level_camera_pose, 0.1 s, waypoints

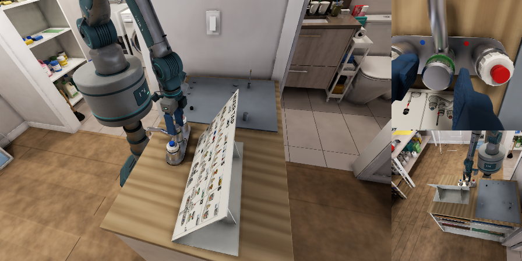R -110 515 569, 1 100 1, 41 -1 91, 48. Base. Camera 615, -6 70 71, 100 8 0
R473629392501600501541499591048 B500500500

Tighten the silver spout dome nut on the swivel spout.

R472629393500600500525500597047 B500501500
